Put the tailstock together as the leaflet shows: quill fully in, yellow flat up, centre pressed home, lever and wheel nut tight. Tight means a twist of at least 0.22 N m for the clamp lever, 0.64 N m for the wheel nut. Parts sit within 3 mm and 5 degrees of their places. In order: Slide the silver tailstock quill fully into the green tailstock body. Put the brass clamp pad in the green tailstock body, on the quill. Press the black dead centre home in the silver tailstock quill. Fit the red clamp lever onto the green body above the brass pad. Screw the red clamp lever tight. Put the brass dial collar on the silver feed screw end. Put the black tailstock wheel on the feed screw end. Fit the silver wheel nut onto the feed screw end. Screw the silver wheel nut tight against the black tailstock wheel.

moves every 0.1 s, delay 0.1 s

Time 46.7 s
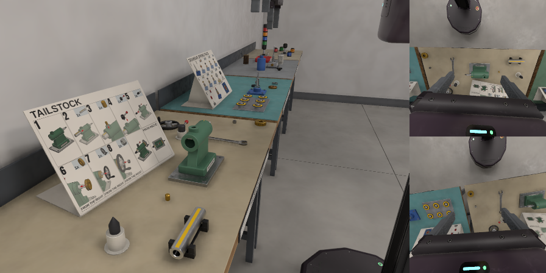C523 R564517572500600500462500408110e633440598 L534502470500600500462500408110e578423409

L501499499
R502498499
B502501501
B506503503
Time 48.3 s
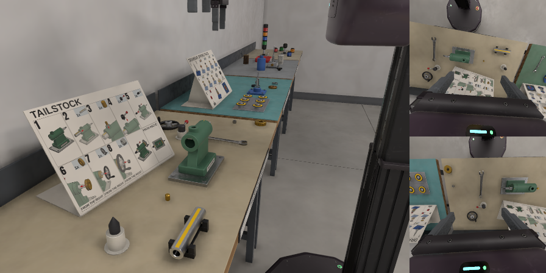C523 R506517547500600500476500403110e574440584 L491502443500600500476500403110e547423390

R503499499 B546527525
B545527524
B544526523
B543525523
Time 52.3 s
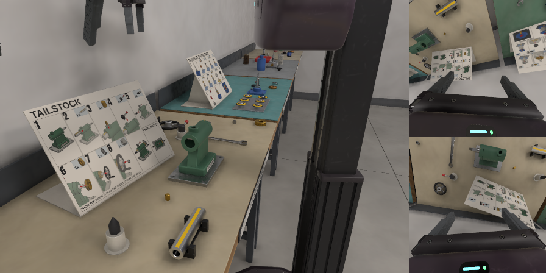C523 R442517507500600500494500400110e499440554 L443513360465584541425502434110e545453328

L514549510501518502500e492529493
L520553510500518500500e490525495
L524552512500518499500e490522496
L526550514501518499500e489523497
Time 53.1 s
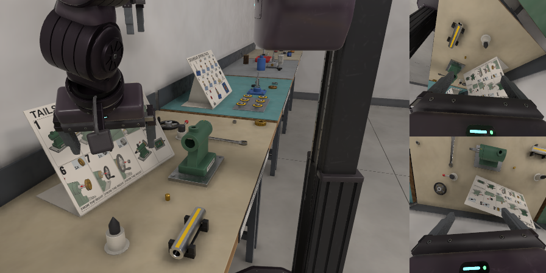C523 R442517507500600500494500400110e499441554 L460556371492581558401501485110e538472324

L528532516502516500500e487515501
L526528514502516501500
L525524512502515501500
L524521511502513500500
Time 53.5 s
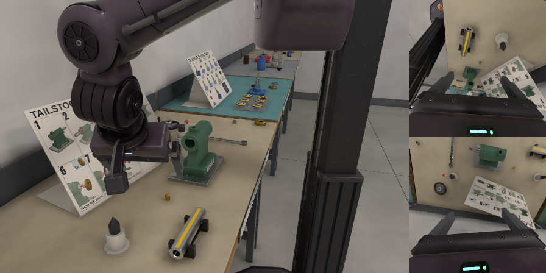C523 R442517507500600500494500400110e499441554 L471569377506579561400501507110e534478324

L522518509501511500500
L518514507501510500500e491507501
L516511507501508500500e491504501
L511507505501506501500e493503500
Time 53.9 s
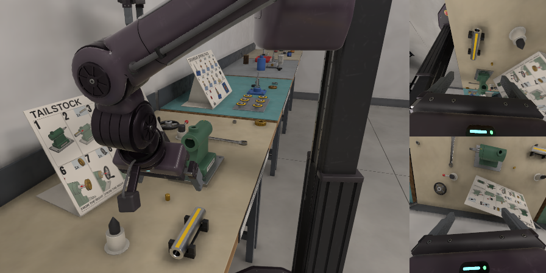C523 R442517507500600500494500400110e499440554 L480578381518577561404501527110e531481325

L510505503501505500500e495503501
L506503502
L503501502500501500500
hold
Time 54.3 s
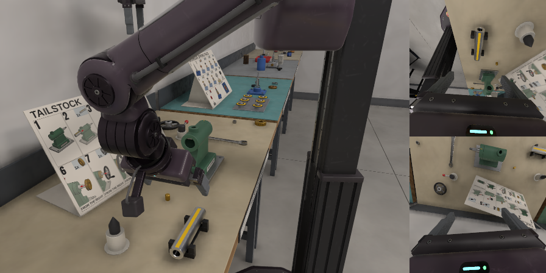C523 R442517507500600500494500400110e499441554 L483580382521577561405500532110e529482325

hold
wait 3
L502498502
hold
hold
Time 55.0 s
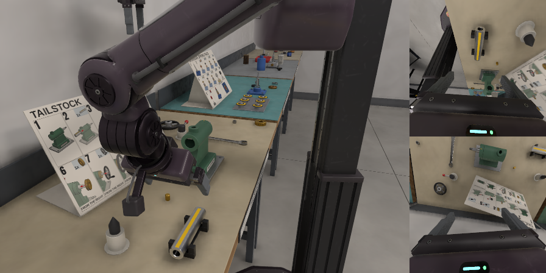C523 R442517507500600500494500400110e499441554 L484580382521577561405500533110e529482325

R503504497500499500500e499497496 L502504500
R505510491500498500500e498494493 L502510499500500500483
R509520482500497500500e496493489 L501520497
R511528474500495500500e491499487 L500530495500500500460
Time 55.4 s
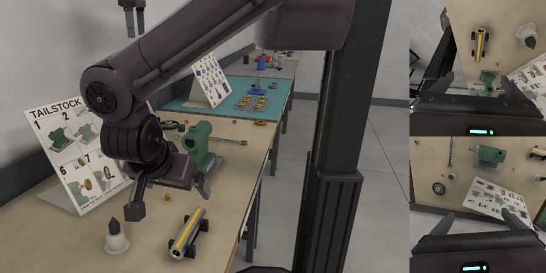C523 R443520504500600500495500400110e499439553 L484583382521576561405500533110e528482325

R513533470500494500500e485508487 L500538495500500500460
R514536468500494500491e482513486 L499541497500500500460
R515538466499493500500e480515482 L500539501499500501460
R516538466499493500476 L501533504499500501464
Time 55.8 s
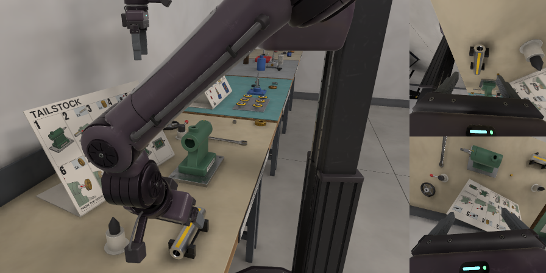C523 R448533491501600501503501400110e493441547 L483598380522576561406501533089e521490328

R516537466500494501500 L502522506
R516538466500494501478 L503513506
R515538466499493500500 L503507504
R514538466499493500484 L502502503
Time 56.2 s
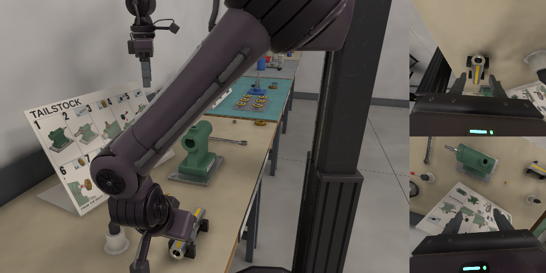C523 R455553474500600501515501401071e484449536 L484610382521576561406500533053e517496331

R514538467499494501500
R515538467500494501484
R515538468500493500500
R514539469499493500491e491537470
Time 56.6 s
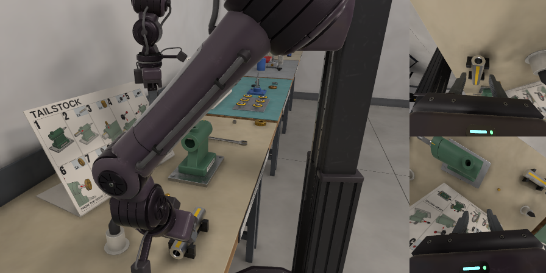C523 R460568460500600501523501403042e477461522 L484610382521577561406500533053e517496331

R513539470499494501500e495539469
R512539471500494501500e498535467 Le499503501
R512541473500493500500e502542471
R511541475499493500500e506549478
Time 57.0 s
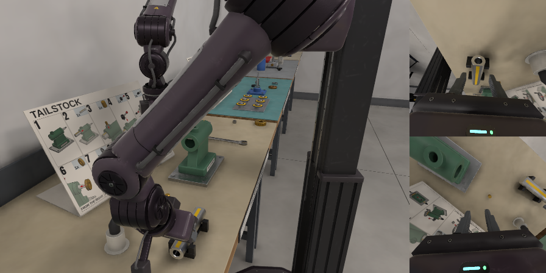C523 R466588445500600501534501406033e474476508 L484610382521577561406500533053e517496331

R509542479499494501500e510552482
R506540484500495501500e513548484
R504531490500496500500e513538488
R503522495e510525492
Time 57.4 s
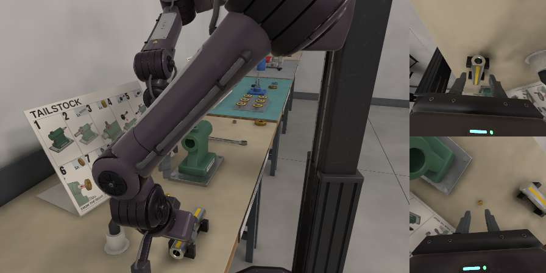C523 R469606436501600501542500409033e478498500 L484610382521577561406500533053e517496331

R503513499e506514496
R502506501
R501501501
hold
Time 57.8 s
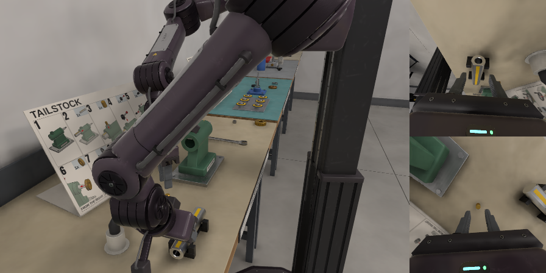C523 R470611435500600500543500410033e481505498 L484610382521577561406500533053e517496331

hold
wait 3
R502499502
hold
hold
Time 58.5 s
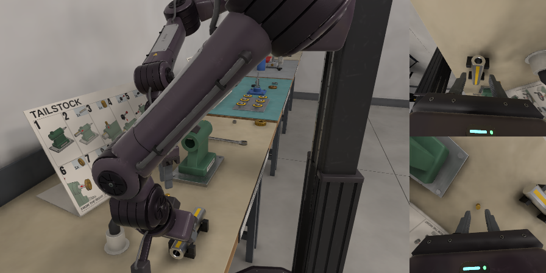C523 R470611435500600500543500410033e481505498 L484610382521577561406500533053e517496331

hold
R502502501 L502503504
R502506501 L504507507
R502513501 L506511511
R502517501 L507515515
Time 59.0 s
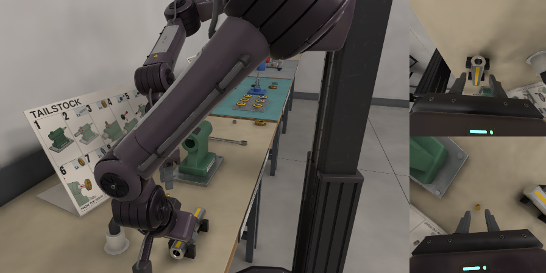C523 R470613435500600500543500410033e482506498 L484612384521576561406500533053e517497331

R502518501500499501500 L506516515
R502515501 L505514513
R502510501 L504510509500499501500
R501505501 L503505506
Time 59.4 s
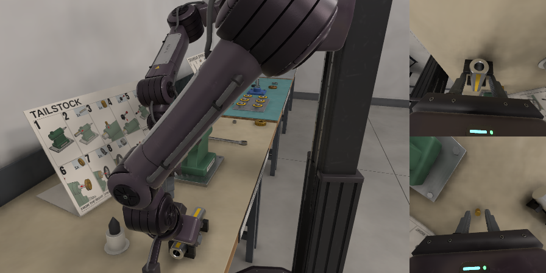C523 R471621435500600500544500410033e484510495 L487619389521576561406500533053e515502334

L502501503
hold
hold
R501499501499500500467 L501499500500500500460
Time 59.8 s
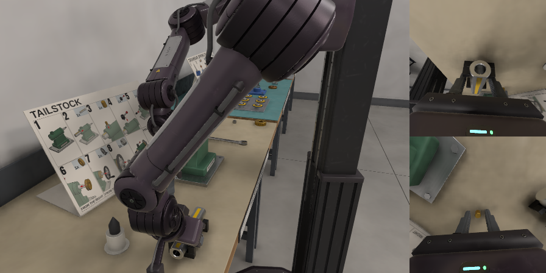C523 R471622435500600500544500410033e485511495 L487620391520577561405499532053e515503334

L501499500500500500460
L501499501500500500460
hold
L501499501500500500463
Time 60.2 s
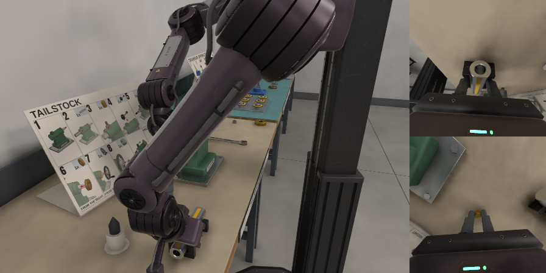C523 R471622435500600499544500410013e485511496 L487620391520576561405500532032e515503334

hold
hold
R502497502 L501497501
R502494502 L501493501
R501486501 L501485501
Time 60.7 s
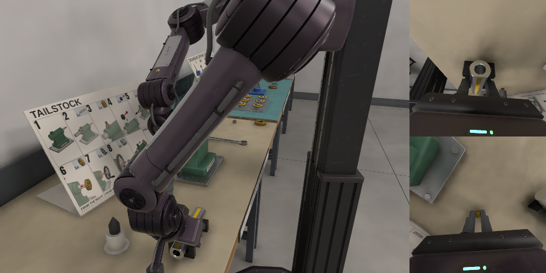C523 R471621435500600500544500410012e484511496 L487620391520577561405500532031e515503334

R502480501 L500478502
R502481501 L501477501
R502486502e496491498 L501481501
R501492501 L501489501
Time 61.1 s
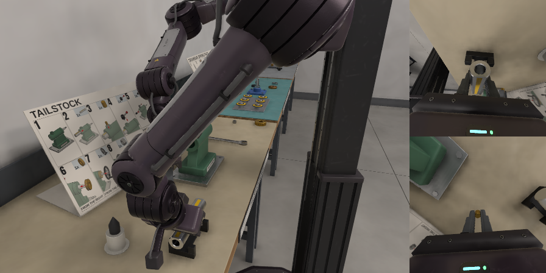C523 R471614435500600499544500410012e482508499 L487613390520577560405500532031e517499331

hold
hold
hold
R502494503500499500500 L499492505502500500500
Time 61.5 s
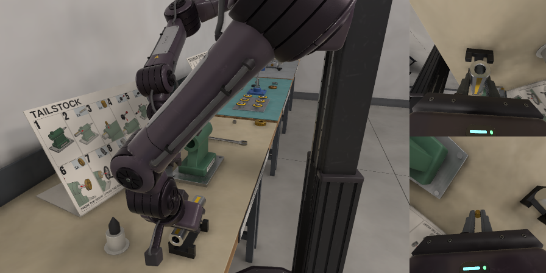C523 R471613435500600500544500410012e482506498 L487611391520577561405500532031e518498331

R503486505500496500500 L497485511
R506475510500492500500 L493479522503500499500e492497502
R510465515500489500500 L490476535504501499500
R512459522500486500500 L486478546505501499500
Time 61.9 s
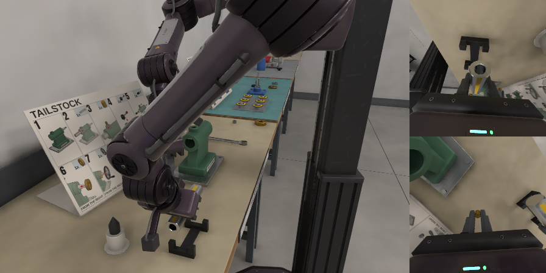C523 R472607436500600500549500413012e480502502 L485607395521575562405500532031e517496331

R513458528500485500500 L484482551505500499500
R515459532501485500500 L484485552505500499500
R517462534501484499500e496471531 L487488551505500499500
R518466538501484499500 L492491549505500499500e479515518
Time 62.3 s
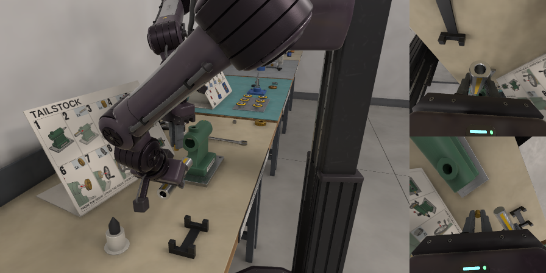C523 R478587450499600500569500428012e476491516 L477599419522571567405499533031e510501335

R519470541501484500500e503469536 L498492546505500499500e481511517
R520477543500484500500e507468537 L502494536e487510514
R521485545500484499500e511476538 L504496524502500500500
R521490543500486499500e514487538 L504497513
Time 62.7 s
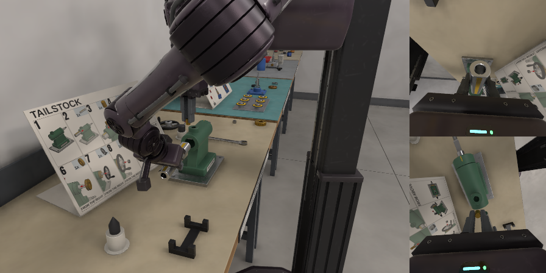C523 R486576468499600500585500447012e477477532 L476598437523568570405498533031e503506342

R519495539501488500500e515491534 L503498506
R513498528501491500500 L502498502
R508499517500494499500
R503499508
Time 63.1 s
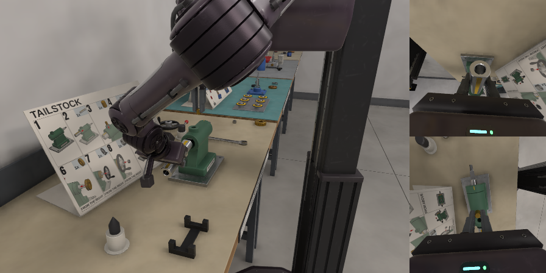C523 R492574482500600500592500462012e483472547 L477598440523567570405498533031e503508343

L501498500
hold
hold
hold
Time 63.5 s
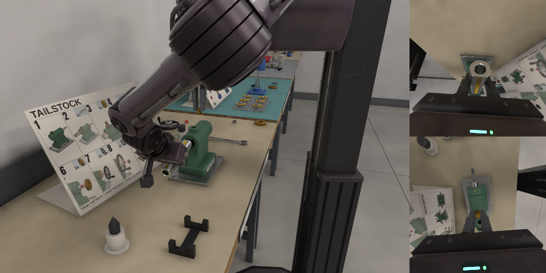C523 R492574483501600500593499463012e485472549 L477598440523567570405498532031e503508343

hold
L502498501
L503498503501501499500
L504499505500501499500
L505499507
L505498508500500500500
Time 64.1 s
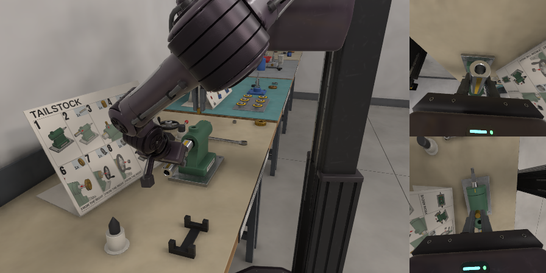C523 R492574483501600500593499463012e485472549 L477598440524567570406499533031e502509344

L504498507499500500500
L503497504498500501500
L502496502496500501500
L503495503496500501500
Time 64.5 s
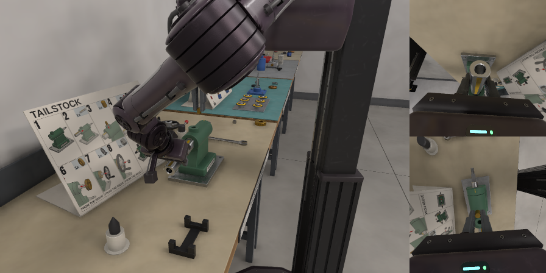C523 R492574483501600500593499463012e485472549 L479598443523570568406499533031e501509345

R502499501 L503495503496501502500
L504494504496501502500
L504495504
L504496504499501500500
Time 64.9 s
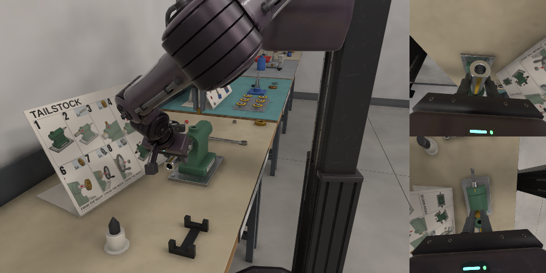C523 R492574483501600500593499463012e485472549 L479597444521575563406499533031e500509345

L503496503
hold
hold
hold
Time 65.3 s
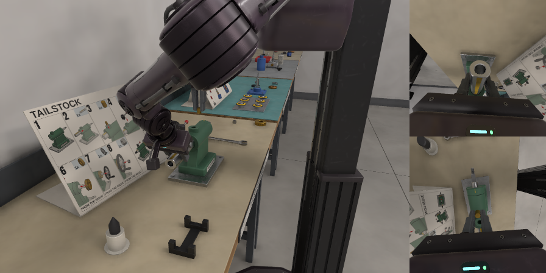C523 R492573483501600500593499463012e485472549 L479597446521576562406499533031e500509346

L504497504
L505497509
L508498516
L510498521
L511497523
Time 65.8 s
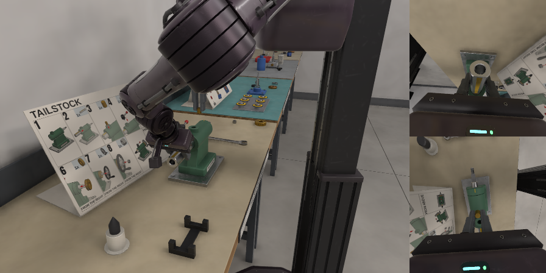C523 R492573483501600500593499463012e485472549 L480597448521576562406499533031e499510347

L510497523
L509498518
L507500512500501500515
L505500506
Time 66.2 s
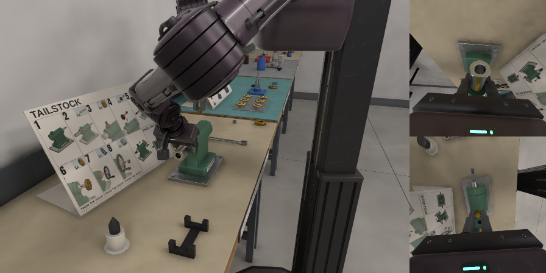C523 R492573483501600500593499463012e485472549 L484596458521576562406499533031e497514352

hold
hold
hold
hold
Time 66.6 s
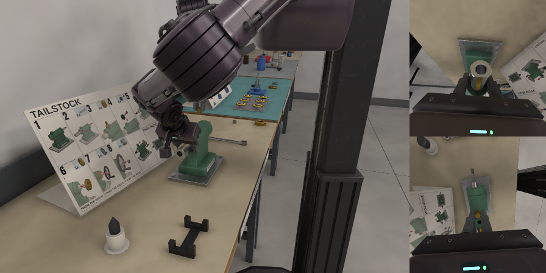C523 R492573483501600500593499463012e485472549 L485596460521576562406499533046e496514353

L500500499
L499499495
L497499489
L494498482499500500500e501490492
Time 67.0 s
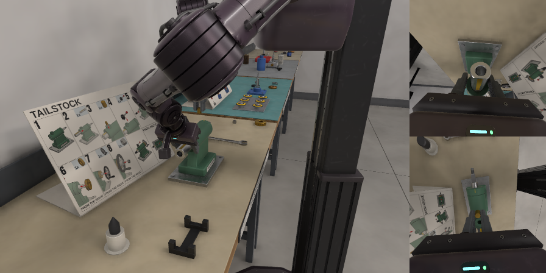C523 R492574483501600500593499463012e485472549 L484596458521576561406499534046e496514353

L493497478e501488491
L494497480
L496498486500500499500
L498499493
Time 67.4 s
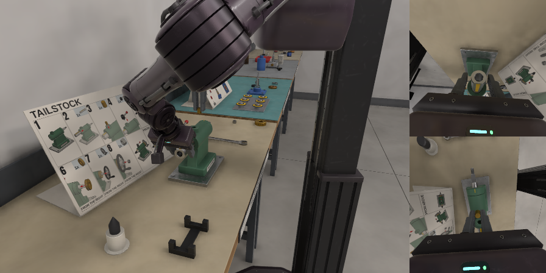C523 R492573483501600500593499463012e485472549 L481596450521576561406500533046e498510348

hold
hold
L501499501499500500460
L501499500500500500460
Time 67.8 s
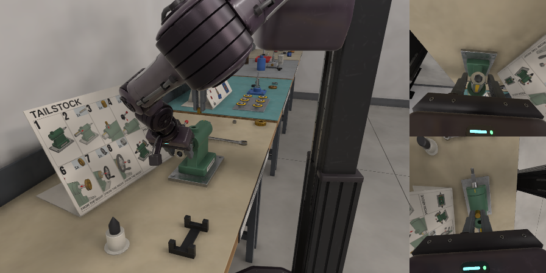C523 R492573483501600500593499463012e485472549 L481596449522576561406500533046e498509348

L501499500500500500460
hold
hold
L501499501500500501463
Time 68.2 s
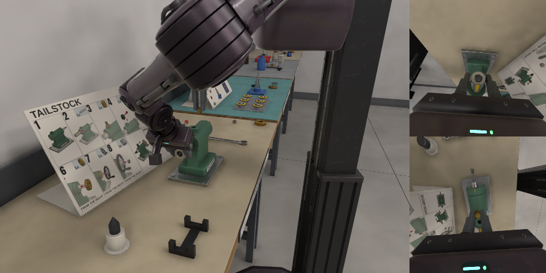C523 R492573483501600500593499463012e485472549 L481595449522576561406501533036e498509348

hold
hold
hold
L503500504
L504499508
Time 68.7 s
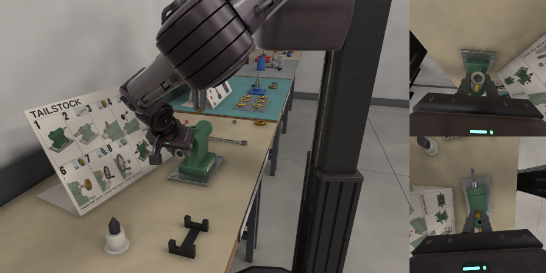C523 R492573483501600500593499463012e485472549 L480595449521577561406500533031e498509347

L507499514
L509500519
L509500520
L508500518
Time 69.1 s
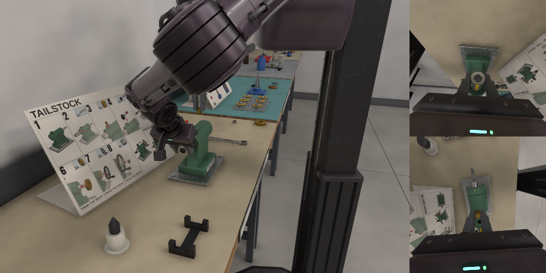C523 R492573483501600500593499463012e485472549 L483595455521577561406500533031e497511350

L507500515
L506500510
L504499506
L504499506
